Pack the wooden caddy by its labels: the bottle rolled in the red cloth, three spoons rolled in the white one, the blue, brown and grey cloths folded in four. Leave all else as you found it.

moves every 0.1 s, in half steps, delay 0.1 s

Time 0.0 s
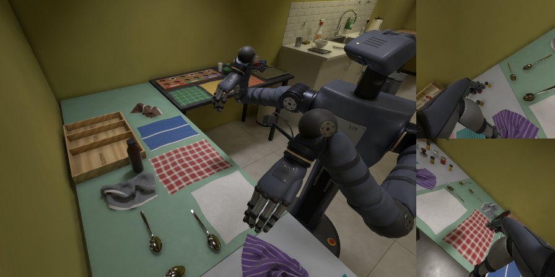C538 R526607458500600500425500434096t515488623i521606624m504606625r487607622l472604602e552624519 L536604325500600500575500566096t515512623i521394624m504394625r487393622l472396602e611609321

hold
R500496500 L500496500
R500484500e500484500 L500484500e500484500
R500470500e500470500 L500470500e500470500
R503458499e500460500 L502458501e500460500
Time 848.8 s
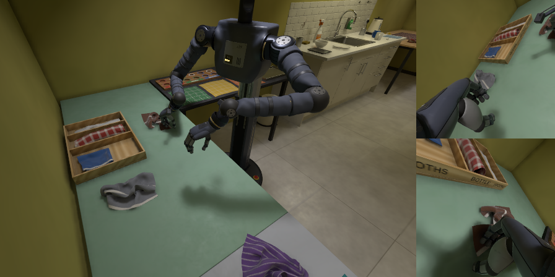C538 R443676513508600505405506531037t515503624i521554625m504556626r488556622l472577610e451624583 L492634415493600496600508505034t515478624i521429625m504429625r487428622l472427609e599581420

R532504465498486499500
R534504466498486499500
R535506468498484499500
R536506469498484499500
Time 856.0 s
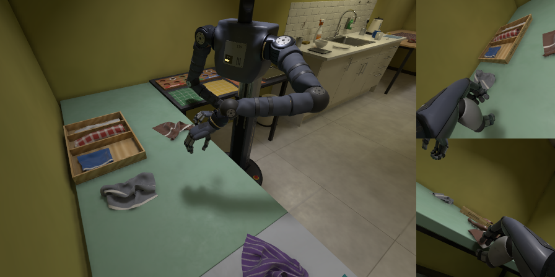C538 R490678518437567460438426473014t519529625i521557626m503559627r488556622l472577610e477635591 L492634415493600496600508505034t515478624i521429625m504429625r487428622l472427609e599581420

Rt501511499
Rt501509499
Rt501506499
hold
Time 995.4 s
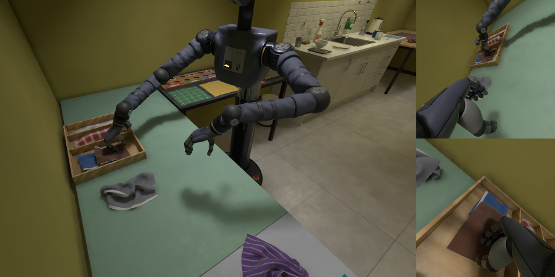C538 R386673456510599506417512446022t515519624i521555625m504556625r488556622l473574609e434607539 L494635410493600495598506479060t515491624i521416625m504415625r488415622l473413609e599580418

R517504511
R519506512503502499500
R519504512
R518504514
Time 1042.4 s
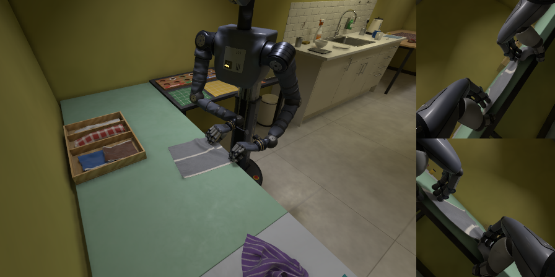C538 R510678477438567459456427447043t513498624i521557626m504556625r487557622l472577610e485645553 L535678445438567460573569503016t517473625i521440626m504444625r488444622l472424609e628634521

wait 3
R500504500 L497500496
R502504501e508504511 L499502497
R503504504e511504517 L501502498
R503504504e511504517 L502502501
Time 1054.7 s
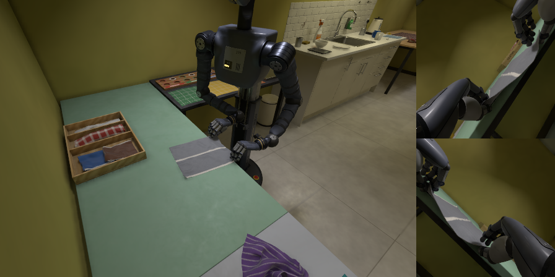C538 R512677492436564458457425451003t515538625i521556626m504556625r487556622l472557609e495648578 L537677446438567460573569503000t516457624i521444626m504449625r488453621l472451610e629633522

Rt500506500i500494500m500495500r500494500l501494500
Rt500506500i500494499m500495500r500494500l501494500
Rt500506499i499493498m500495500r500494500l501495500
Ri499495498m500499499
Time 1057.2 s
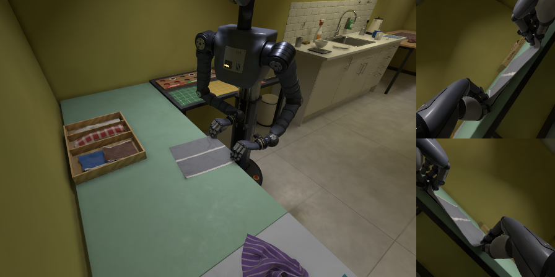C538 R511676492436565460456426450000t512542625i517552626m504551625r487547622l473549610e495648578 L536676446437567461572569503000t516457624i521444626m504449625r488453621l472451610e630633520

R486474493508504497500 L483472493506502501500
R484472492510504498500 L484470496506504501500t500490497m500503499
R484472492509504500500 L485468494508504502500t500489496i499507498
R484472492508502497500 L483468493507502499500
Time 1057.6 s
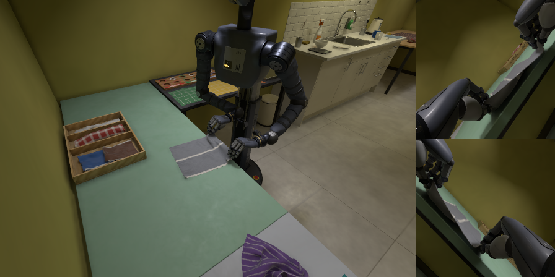C538 R508670490435568466454430446000t512542625i517552626m504551625r487547622l473549610e494647578 L532669445436569466572570505000t516457625i522444626m504449626r488453621l472451610e635632513

R484472492509500496500 L481470493506502497500
R481472493507500495500 L480470490505502494500
R482472491505500494500 L480470490505500491500e544466399
R484474492504498493500 L484474492504500493500e541454386
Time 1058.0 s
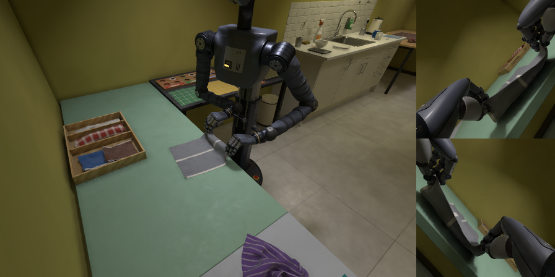C538 R504663488439574470450436442000t512542625i517552626m504551625r487547622l473549610e492647578 L528662443440574470575565508000t516457625i521444626m503450626r488453621l472451610e643626495

R488478494503498495500 L479472498504502497500t500488495i499507497m501503498e530440365
R489482494505500496500 L480474499504502497500t500489496e515416332
R486482493505500494500 L487478491504500493500t500487495i499508497
R480478490506498492500 L488478485503498490500t501484494i499509497m500504498
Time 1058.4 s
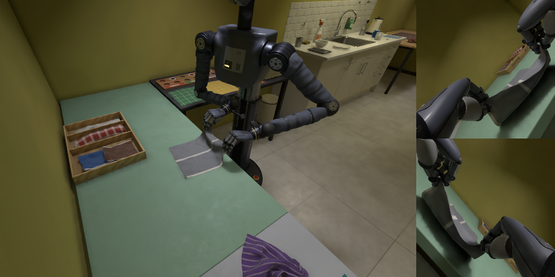C538 R501659487443578473448440439000t512542625i517552626m504551625r487547622l473549610e490647578 L524657441442577472578562509000t516457624i521444626m504449625r488453621l472451610e647610462

R478476491506498489500e481498493 L480478487505498487500t501482493i499510496m500505498
R475476492506498488500 L474476489507500486500t501485494i499509497m500504498
R474478489507498486500 L473476486507500486500t501482493i500511496m501505498
R473478486507500486500 L472476485507500486500t501483493i500510496
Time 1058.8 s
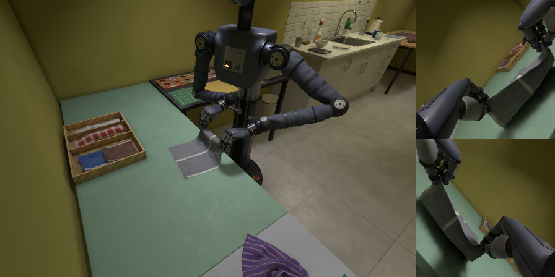C538 R496654485451584476443449435000t512543625i517552626m504551625r487547622l473549610e487647576 L519652438451584476584553513000t516457624i521444626m504450625r488453621l472451610e640601446

R472480485507500486500 L472480485508502484500t501485494i499509497m501504498
R472484485508498484500 L471482487508502484500t500489496i499507497m500503498
R471488487509498482500 L469484486509500482500t500486495i499509497m500504498
R471490487510500480500 L469488486510500480500t500489496i500507497m500503498
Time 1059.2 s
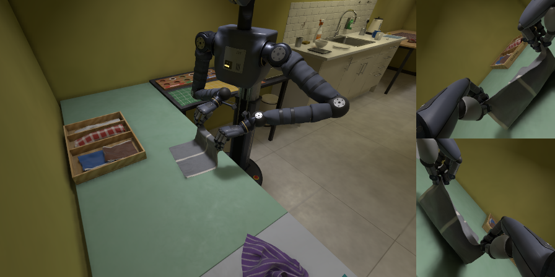C538 R490651482463591482438461432000t512543625i517552626m504551626r487547622l473549610e485647573 L513649435463591482590540515000t516457624i521444626m504449625r488453621l472451610e632596436

R472492488510500480500 L469492486511500479500
R473494486511500479500 L472494485512500477500t500486495i499509497m501504498
R474494489510500480500 L472494488511500479500t501484494i499511497m501505498
R478496491509500482500e490498477 L476494490509500482500t501482493i499512496
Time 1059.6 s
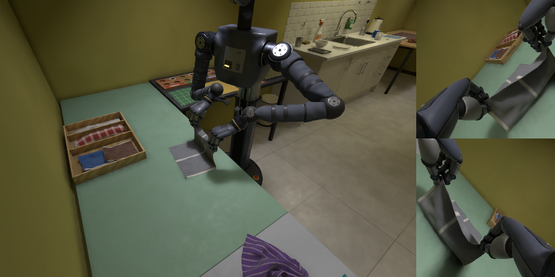C538 R485650479476596488434475429000t512543625i517552626m504551626r487547622l473549610e484647568 L508648433476596488595525518000t516456624i522444626m504449625r488453621l472451610e621593428

R484498492507500486500 L481496493507500486500t500487495i499509497m500504498
R488498494505500491500 L487498495506500489500t500490496i499507497
R493498496503502495500 L492498498
hold
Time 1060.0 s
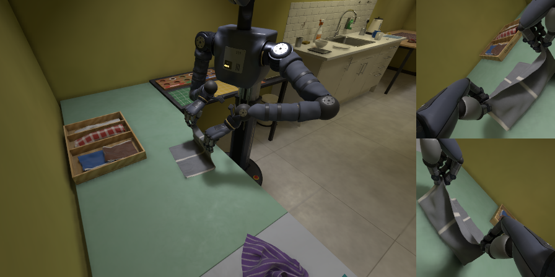C538 R483650478484598493432484429000t512543624i517552626m504551626r487547622l473549610e483647565 L505648432484598492597517518000t516456624i522444626m504449625r488453621l472451610e615591425

R499500502500500500500
hold
hold
hold
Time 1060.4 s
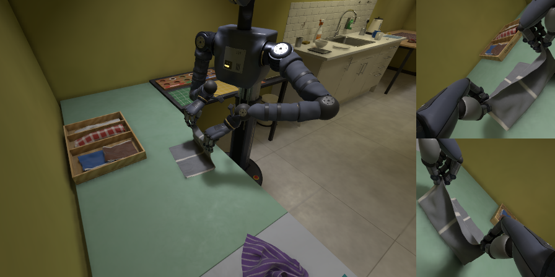C538 R483650478484598493432484429000t512543624i517552626m504551626r487547622l473549610e483647565 L505648432484598492597517518000t516457624i522444626m504449625r488453621l472451610e615591425

hold
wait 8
R496500498503500495500 L496500498503498495500
R490500497506500489500 L491500495506498489500
R483502493506500485500 L483502493508500484500
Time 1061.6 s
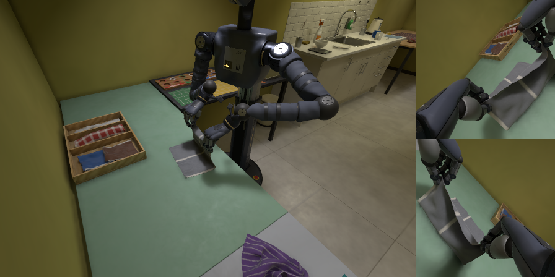C538 R482650478488599495431488428000t512543625i517552626m504551626r487547622l473549610e483647564 L505648431488599494597513520000t516457624i522444626m504449625r488453621l472451610e612591424

R478504491507500481500 L480504492508498480500
R476504490511498479500 L478504491509498478500
R478504491511498479500 L480504492511498479500
R478506491509500478500e474490480 L480506492511498479500
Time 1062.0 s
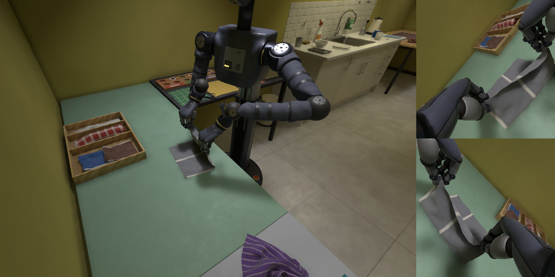C538 R477651476503600502431504428000t512543624i517552626m504551626r487547622l473549610e482646560 L501649430504600502598496521000t516456624i522444626m504449625r488453621l472451610e602590421

R478508491509500478500e458486480 L478508491511498479500
R476510490511500479500e456484481 L474508489510500480500
R476510490511502479500e458484480 L474510489508500480500
R474512489511502479500e459482483 L475514487509500478500
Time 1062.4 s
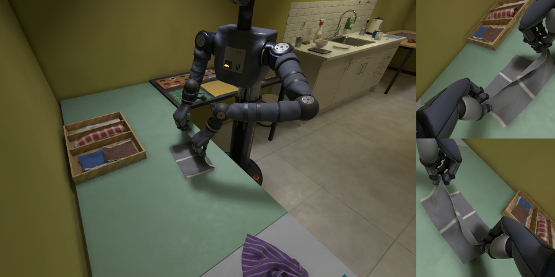C538 R473653474520597510433521429000t512543624i517552626m504551626r487547622l473549610e473643555 L496651428520597510595478521000t516456624i522444626m504449625r488453621l472451610e589589420

R477514488510502480500e458482485 L475516487511500479500t500488495i499508497
R477516488510502480500e460480486 L475518487511500479500t500489496
R476518490511502479500e464482486 L477518488510500480500t500487495i499509497
R479518489509502482500e477486488 L478518491508500484500t500488496
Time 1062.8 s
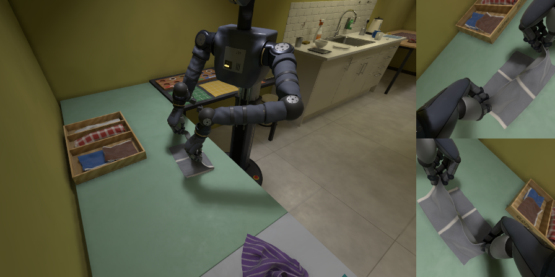C538 R468657471537591518437539433000t512543624i517552626m504552626r487547622l473549610e464639552 L491655425537591519590460518000t516456624i522444626m504449625r488453621l472451610e575589421

R480518490509500487500 L480520492507500486500t500489496i499508497
R482518491508500489500 L480520490506500488500
R484520492506502488500 L482522491504500488500
R485520494506502489500 L484522492504500488500
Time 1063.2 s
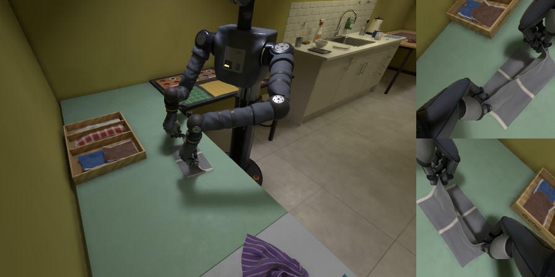C538 R465661470545586523440548436000t512543624i517552626m504552626r487547622l473549610e463637549 L487659423545587523586451516000t516456624i522444626m504449625r488453621l472451610e565591424

R487518495505502491500 L486518493505500491500
R491514495504500493500 L489514494504500493500
R495508497502500496500 L495510497
L498504499501500498500
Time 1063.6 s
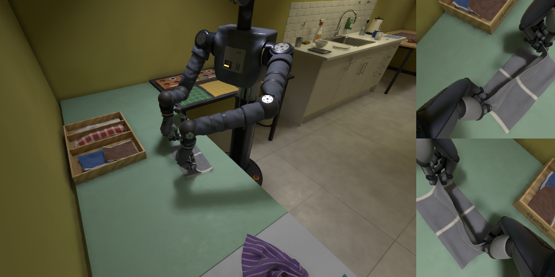C538 R463664469550583525443553437000t512543624i517552626m504552626r487547622l473549610e462636548 L485663422550583526583446514000t516456624i522444626m504449625r488453621l472451610e558592426

R500500500
R500500500500500500500
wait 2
L500500500
hold
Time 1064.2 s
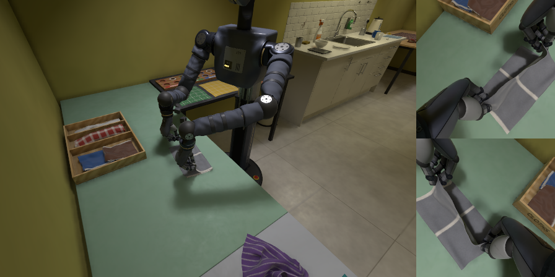C538 R463664469550583525443553437000t512543624i517552626m504552626r487547622l473549610e462636548 L485663422550583526583446514000t516456624i522444626m504449625r488453621l472451610e557592427

hold
R498502499501500498500 L498504499
R496506498 L496506498501500498500
R495510497504502497500 L493510496
R495512497e488494498 L491514495501500498500
R495512497504502497500e481490501 L493516496501500498500
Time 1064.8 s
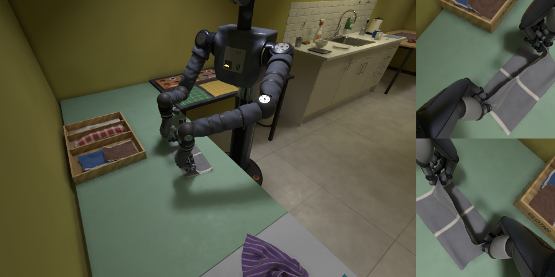C538 R462665468551582526443555439000t512543624i517552626m504552626r487547622l473549610e461636547 L484664421551582526582445514000t516456624i522444626m504449625r488453621l472451610e554593428

R492514498504504497500e485490499 L492514498501500498500
R492514498504504497500 L493514496502500496500
R492512498504502497500 L493516496
R495510497504502497500 L493514496499502497500
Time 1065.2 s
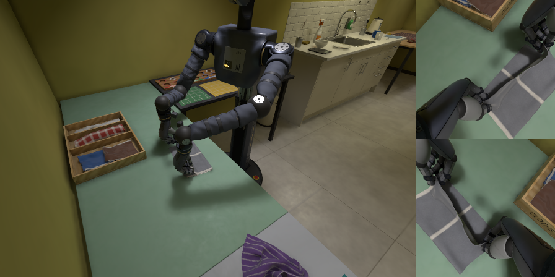C538 R460668468553580527443558442000t512543624i517552626m504552626r487547622l473549610e459634547 L482668420552581527581443513000t516456624i522444626m504449625r488453621l472451610e550595431

R496510498 L493512496
R496508500501502498500 L496508495
R497506501 L496504498
L498502499500500500500
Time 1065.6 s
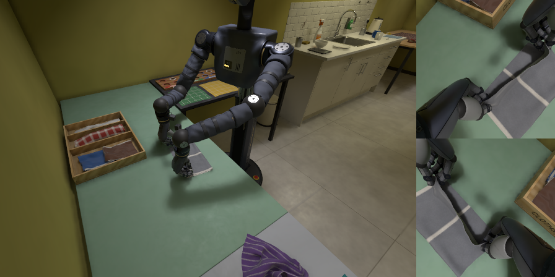C538 R459670467555579528443560443000t512543624i517552626m504552626r487547622l473549610e459634546 L481670419553580527581442512000t516456624i522444626m504449625r488453621l472451610e547595433

hold
R500500500
hold
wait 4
R498500499 L498500499
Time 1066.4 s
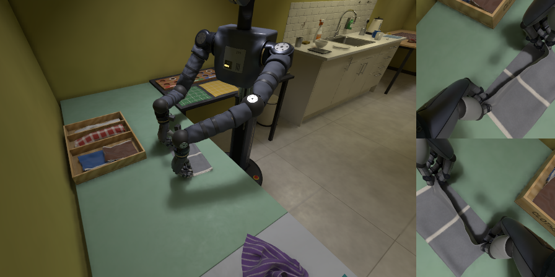C538 R459671467555579528443560443000t512543624i517552626m504552626r487547622l473549610e459634546 L481670419553580527581442512000t516456624i522444626m504449625r488453621l472451610e546595434

R496500498502500501500 L496500498501500498500
R493500496 L495500497
R490500497 L493502496
R492500498499500502500 L494502495502498501500
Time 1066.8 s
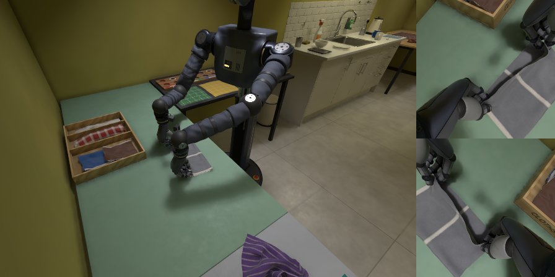C538 R458671467555579528443560444000t512543624i517552626m504552626r487547622l473549610e459633545 L480671419554580527580441512000t516456624i522444626m504449625r488453621l472451610e544595435

R495500497 L495500497
R495500497 L496500498500500500500
hold
R498500499 L498500499
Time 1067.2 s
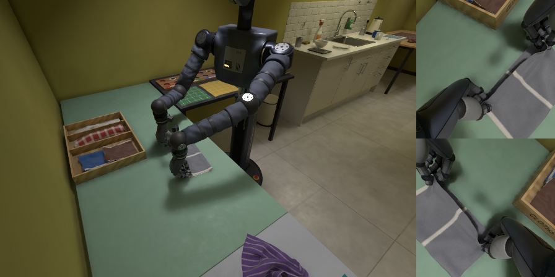C538 R457671466554579528442559443000t512543624i517552626m504552626r487547622l473549610e458633545 L479671418554580528580442512000t516456624i522444626m504449625r488453621l472451610e542595437

hold
hold
hold
R498498499499498502500t505521491i502486494m501494496r500502500l499501500 L496500498t500492497i499506498m500502499r500498501l500498500
R495498497498498504500t504506496i503496498m500503498r500508500l498508501 L495500497499500502500t499502499i499500499m500495500r499491501l499492501
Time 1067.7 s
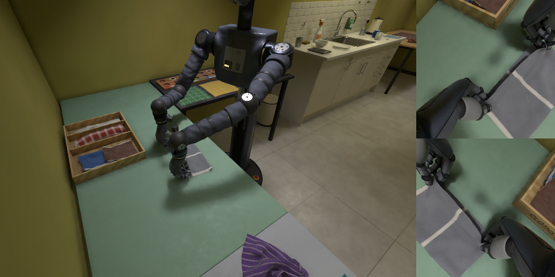C538 R457671466554579528442559443000t512543624i517552626m504552626r487547622l473549610e458633545 L479671418554580528580442512000t516456624i522444626m504449625r488453621l472451610e541595437

R491498495498500504500t503490500i502510500m500512500r500517500l499513500 L492498498498500504500t499513500i499492499m500488500r500484501l499480501
R493500496498500504500t503484500i502510499m500512499r500517500l500515500 L493498496498500504500t499516500i499490499m500485500r500484500l500485500
R493500496498500504500t503483501i501514499m500512500 L490498497498500504500t499514500i500491500l501492499
R492498498498500504500t501490501i501508500m500505500r500505500l501507499 L493498496t500507500r500494499l501496499
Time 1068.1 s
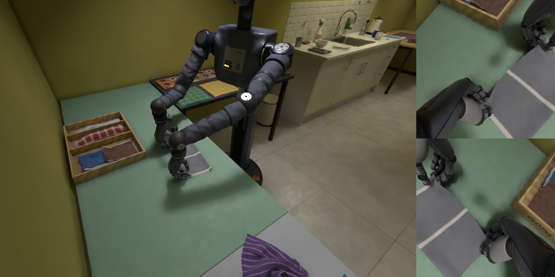C538 R455671465551581527441556442014t515533624i521561625m504563625r487564622l472563610e458632544 L477670417552581527582444513018t515469624i521436625m504437625r487437622l471434610e540595438

Rt500497500i500504500l501504499 L496500498499500502500
hold
Ri500499500 L500500500
hold
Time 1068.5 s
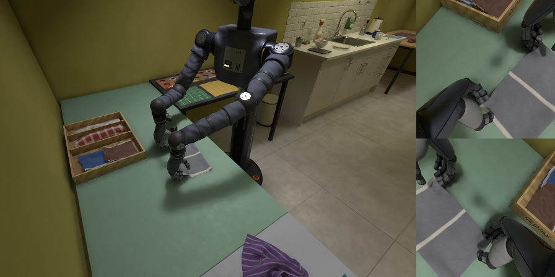C538 R454670465550582527441555442025t515527624i521567625m504567625r487567622l473568609e457632545 L476671417551582527582445513025t515473624i521434625m504433625r487433621l472431609e540595438

hold
R496500495499500502500 L496498500499500502500
R491498491497500505500 L491498495497500505500
R488496489495500509500 L486498493495500509500
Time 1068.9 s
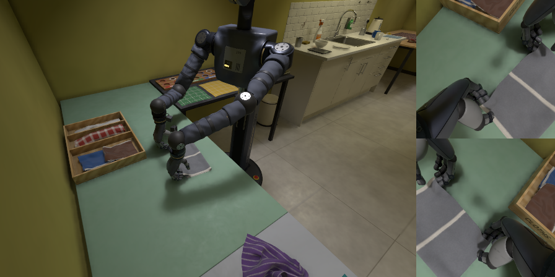C538 R453670464549583526440554441024t515527624i521566625m504567625r487567622l473569609e457632544 L475670416549583526583446514025t515473624i521434625m504433625r487433621l472431609e540595438

R483496489494502511500 L483496489494500511500
R483494489494502512500 L485494490494500512500
R485492490494500512500 L486492493493500514500
R489490492493500514500 L489490494492500516500e532494474
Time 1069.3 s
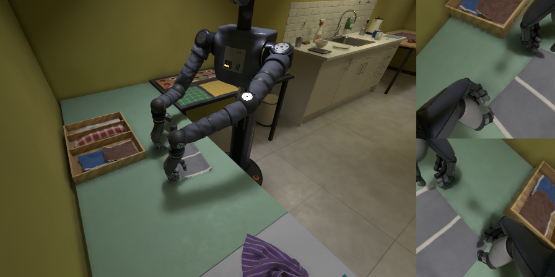C538 R449669461541588522435546439024t515527624i521566625m504567625r487567622l473569609e456631544 L471669414542588522588455516025t515473624i521434625m504433625r487433621l472431609e543595436

R492486494492500516500 L492486494492500516500
R494484495492500516500 L495482497492500516500
R495482497493500514500 L496480500493500514500
R496484498494500511500 L498484499494500511500
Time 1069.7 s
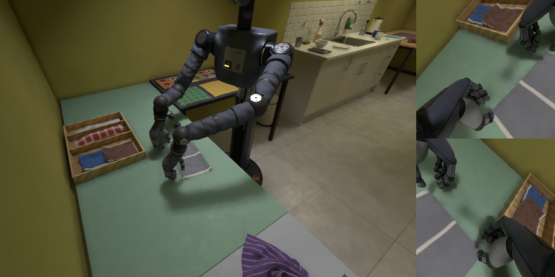C538 R447666460531594516430534437024t515527624i521566625m504567625r487567622l473569609e456632546 L469666413531594516592466519025t515473624i521434625m504433625r487433621l472431609e551593430

R498488499496500507500 L498490499496500507500
R500494500498500504500 L498494499
R500500500 L500498500
hold
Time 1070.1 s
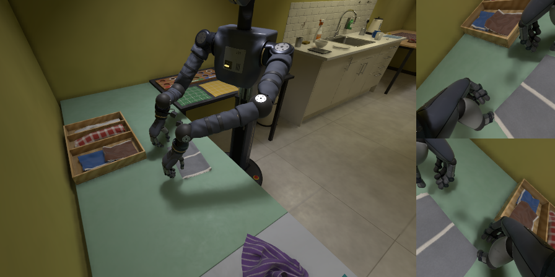C538 R447665459528595514429530436024t515527624i521566625m504567625r487567622l473569609e456632546 L469664413528595514593470519025t515473624i521434625m504433625r487433621l472431609e553593429

hold
R504498502497494501500t500495500i500505500m500505500r500505500l500505500 L504500502499496502500t500504500i500495500m500495500r500495500l501495500
R507498504497486501500t500487500i500514500m500513500r500514500l500513500 L506500505498492504500t500513500i500487500m500487500r500488500l501488500
R511498506496480503500t500480500i500521500m500520500r500521500l500521500 L510500507495490504500t500514500i500486500m500486500r500487500l501488500
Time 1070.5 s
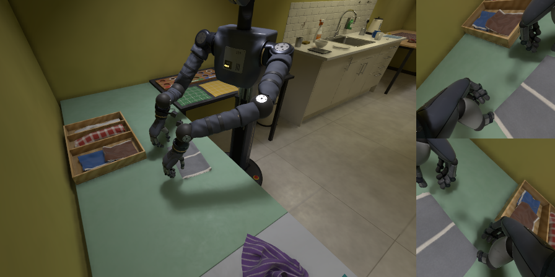C538 R447664460526595515434529431042t515519624i521575625m504575625r487576622l472578609e455632548 L469665414526596514593472523041t515481624i521425625m504425625r487425621l473423610e555593428

R512498506494474503500t500482500i500518500m500517500 L513500509495486504500r500491500l500491500
R514500507495470502500i500510500r500510499 L516500508495484504500l500495500
R514498507495470502500l500502499 L513500509495484506500
R514498507494472503500t500499500 L514500512495484506500
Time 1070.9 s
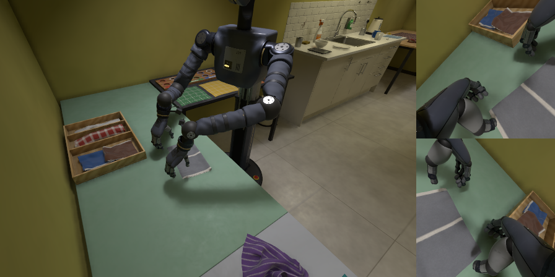C538 R450664461520597516450524417070t515504624i521589626m504589625r487590621l473590609e453632552 L472665416520597513591477535054t515488624i521419625m504418625r487419621l473416610e562593425

R516500508494472503500 L516500513495484504500
R516500508495470502500 L515500510495486504500
R514498507495470502500 L514500512495486506500
R514498507495472502500 L514500512495484506500e522498493
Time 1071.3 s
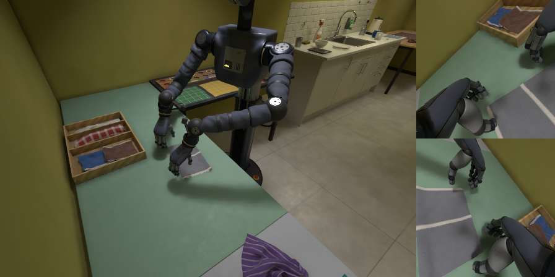C538 R453664463515598515467520408070t515504624i521589626m504589625r487590621l473588609e452632556 L475665418515598511587481545054t515488624i521419625m504418625r487419621l473416610e568594424

R515500510494472503500 L516500513495484504500e519496494
R516500508494470503500 L517500511495484504500
R516500508495470502500 L516500513495484504500
R518500509495472502500 L517502511495484504500
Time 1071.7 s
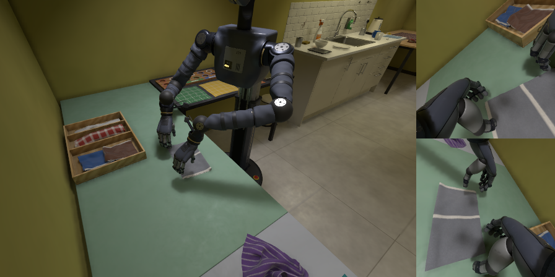C538 R457664465509599514491514401070t515504624i521589626m504589625r487590621l473588609e450631559 L479665421509599509581487558054t515488624i521419625m504418625r487419621l473416610e572594423

R518502509495472502500 L517504511495486506500
R515506510495470502500 L516506513495486506500
R517508511494470503500 L516506513495484504500
R519508512494472503500 L516508513495484504500
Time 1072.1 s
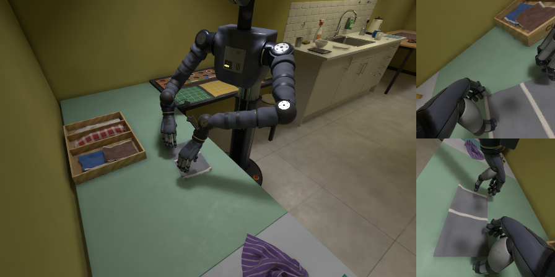C538 R460665467504599511511511401070t515504624i521589626m504589625r487590621l473588609e448630563 L482666423505600506575493566054t515488624i521419625m504418625r487419621l473416610e576597423

R518510509495472502500 L518512514495484506500
R518512509495472502500 L519512515495484506500
R518512509495472502500 L519512515495486504500
R515510510495474502500 L516512513495488504500
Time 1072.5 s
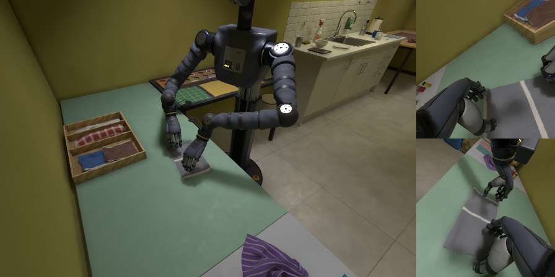C538 R464668469500600507532507405070t515504624i521589626m504589625r487590621l473588609e447629565 L486668426500600502566498575054t515488624i521419625m504418625r487419621l473416610e579601425

R513510509496478503500 L512512511495488504500e504510505
R512508506497482501500 L509508509496490503500
R507506504497488501500 L506504505499494502500
L505504503
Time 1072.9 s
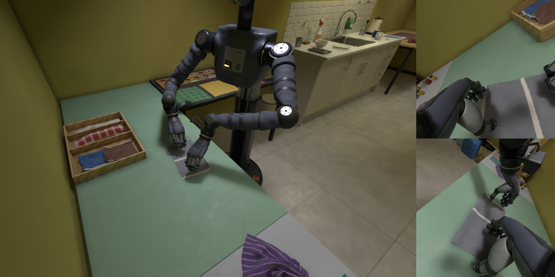C538 R466670470498600505544505411070t515504624i521589626m504589625r487590621l473588609e446629566 L488670428497600500561502579054t515488624i521419625m504418625r487419621l473416610e580603425

R502500501500498500500
hold
hold
Rt499493500i500493500m500493500r500492500l497503499
Ri501491500m500494501r499492501l495502500
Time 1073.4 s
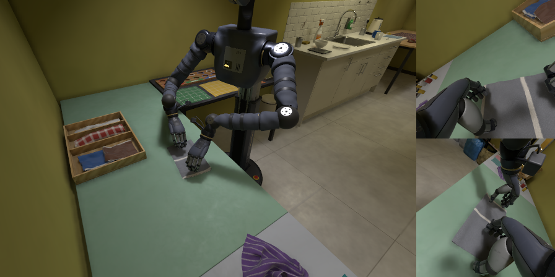C538 R466670470498600505545505411070t515503624i521588626m504588625r487588621l473588610e446629566 L488670428497600500561502579054t515488624i521419625m504418625r487419621l473416610e580603425

Rt499495500i502496501m499496502r497496502
Ri502496501m499496502r498496502l497503499
Ri501496501m499496502r499495501
Ri500496501m500495501r500494501l499502499
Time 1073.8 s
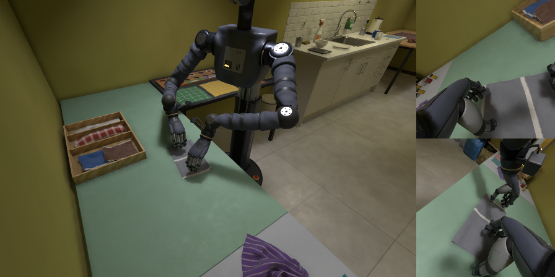C538 R466670470498600505545505411068t514498624i523580627m503581628r485581623l469589610e446629566 L488670428497600500561502579054t515488624i521419625m504418625r487419621l473416610e580603425

Ri499496501m500494501r500493500l499503499
Ri499496501m501493500r501493500
Ri500495501m501493500r501493500
Ri500494500m500493499r501493500
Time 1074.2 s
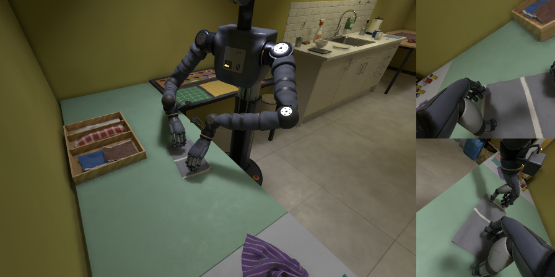C538 R466670470498600505545505411061t514498624i523575628m503573628r485572624l468590609e446629566 L488670428497600500561502579054t515488624i521419625m504418625r487419621l473416610e580603425

Ri500493499m500493499r501493500
Ri499492499m500493499r501493499
Ri499494499m501493499r501493499
R500504500i499494500m501493499r501493499 L500502500
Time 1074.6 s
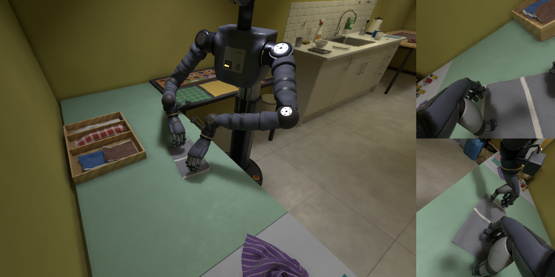C538 R466670470498600505545505411052t514498624i522566627m504564627r487563623l468591609e446629566 L488670428497600500561502579054t515488624i521419625m504418625r487419621l473416610e580603425

R500508500i500494499m500493498r501493499 L500506500
R500510500i500494499m500494498 L499510502
R500512500i499493498m500496499 L499512502
R499516502i499495499 L500512500
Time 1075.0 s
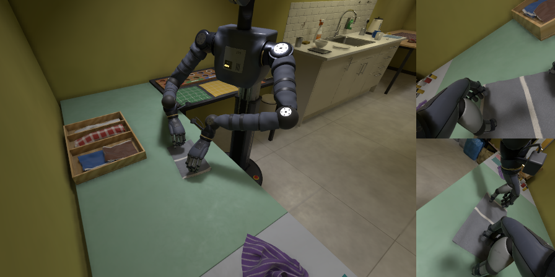C538 R466672470498600504545505411044t514498624i521557626m504556625r488556622l468591609e447629567 L488673428497600500561502579054t515488624i521419625m504418625r487419621l473416610e580604426

R499516502 L500512500498498499500
R500514500 L500512500
R500512500499500502500 L500512500
R502508501 L500508500
